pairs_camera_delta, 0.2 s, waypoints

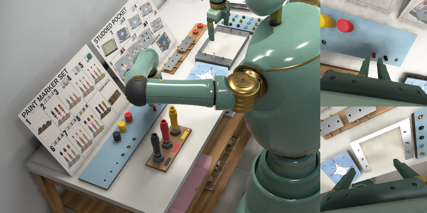R 251 -323 2073, 11 71 69, 58 -62 53, 110. L -27 -21 1923, 11 72 69, 44 -66 61, 22. Base. Camera 1379, -11 -71 -69

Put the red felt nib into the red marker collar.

R: position x=+0 y=+0 z=+0 | L: position x=+1 y=+4 z=+3 rotation rx=+0.1 ry=-0.2 rz=+0.1 | base forward=+0 left=+0 turn_left=+0.0
